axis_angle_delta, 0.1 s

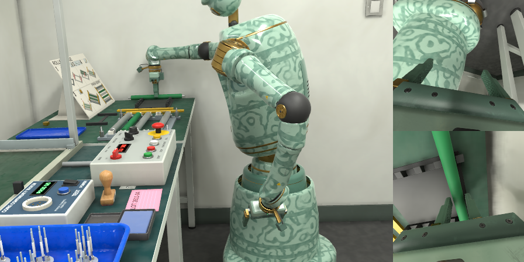R 635 -489 798, 0 0 -100, 18 -98 0, 30. L 28 258 485, 23 -59 -78, 93 37 -1, 110. Base. Camera -80 1602 1165, 23 -94 -25, -97 -22 -4

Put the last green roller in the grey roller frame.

right position: 0.0 -0.1 -0.6; rotation: -0.60 -0.80 0.08 0.2
left position: 0.0 0.0 0.0
base: 0.0 0.0 0.0
